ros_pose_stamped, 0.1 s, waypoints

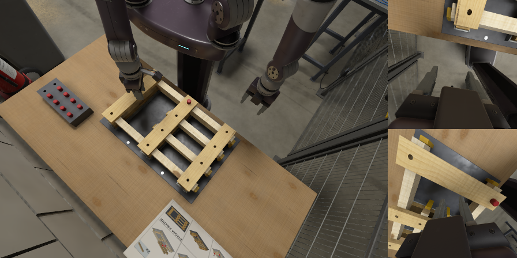R 355 -9 146, 0 1 -100, -89 -45 0, 31. L 188 404 156, 0 0 -100, -20 -98 0, 69. Base. Camera 616 317 768, -34 -10 -93, -46 88 7
right_pose: {position: {x: 0.3547, y: -0.0094, z: 0.1464}, orientation: {x: -0.853, y: 0.523, z: 0.002, w: 0.003}}
right_gripper: {position: 0.0315}
left_pose: {position: {x: 0.1882, y: 0.4042, z: 0.1556}, orientation: {x: 0.995, y: -0.102, z: -0.001, w: 0.002}}
left_gripper: {position: 0.0693}
base: {forward: 0.0000, left: 0.0000, turn_left: 0.000}

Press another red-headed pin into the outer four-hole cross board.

right_pose: {position: {x: 0.3831, y: -0.0811, z: 0.1465}, orientation: {x: -0.895, y: 0.447, z: -0.001, w: 0.000}}
left_pose: {position: {x: 0.1882, y: 0.4037, z: 0.1558}, orientation: {x: 0.995, y: -0.102, z: 0.000, w: 0.001}}
base: {forward: -0.0002, left: -0.0010, turn_left: 0.000}
